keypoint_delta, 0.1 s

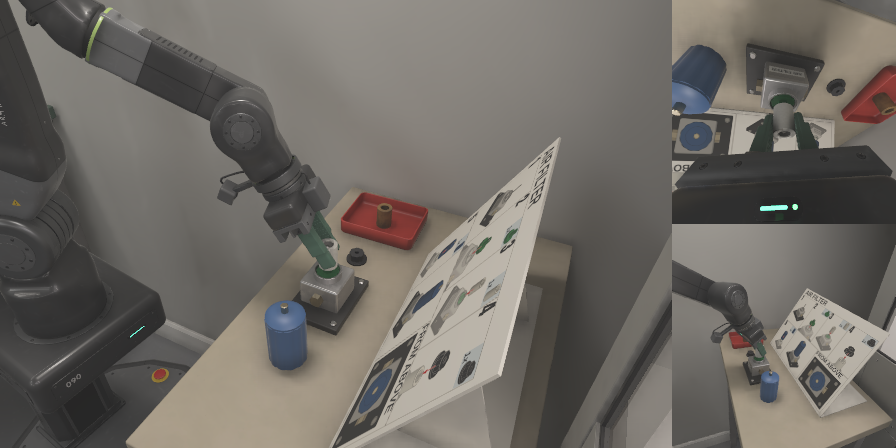R -9 463 554, 47 88 -7, 15 0 99, 27. Camera 1443, 0 60 80, 100 0 0

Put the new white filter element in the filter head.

R499505500501500505500500494
